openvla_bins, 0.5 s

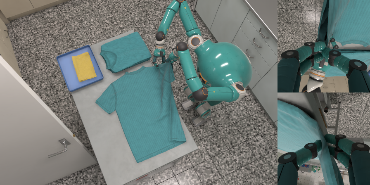R 153 -193 1990, -1 91 41, 96 -11 27, 0, tips 0 -8 143, 12 9 145, -12 8 145. L 221 -220 1807, -17 22 96, -89 38 -25, 0, tips 0 5 143, 12 -5 145, -12 -6 146. Base. Camera 1794, -1 -40 -92

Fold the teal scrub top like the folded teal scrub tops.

117 121 122 161 163 108 0 128 128 128 128 128 128 128 128 128 102 142 127 132 143 126 0 128 128 128 128 128 128 128 128 128 128 128 128
